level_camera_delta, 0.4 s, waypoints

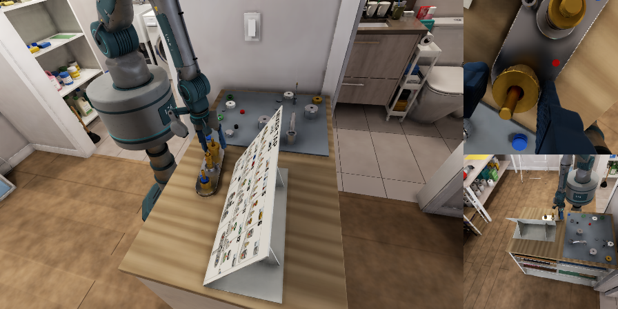R -140 567 623, 0 100 0, -100 0 -10, 54. Base. Camera 615, -6 70 71, 100 8 0

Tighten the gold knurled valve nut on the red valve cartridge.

R503500493500467500500
